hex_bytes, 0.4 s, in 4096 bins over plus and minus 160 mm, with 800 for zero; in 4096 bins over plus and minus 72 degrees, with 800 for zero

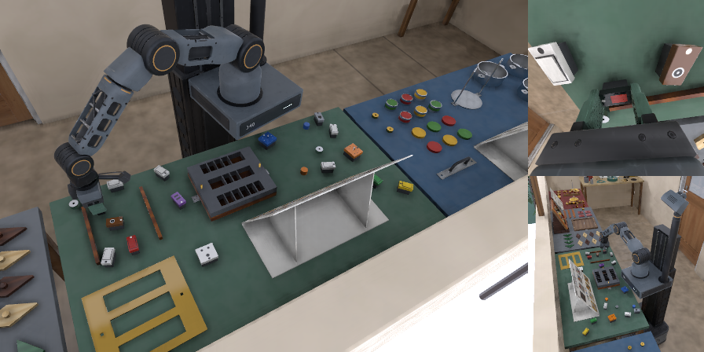R -433 879 583, 0 100 0, 42 0 -91, 44. Base. Camera 919, 5 78 63, 100 -6 0

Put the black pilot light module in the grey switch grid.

90A84B6188007FE8E6A3B800800800
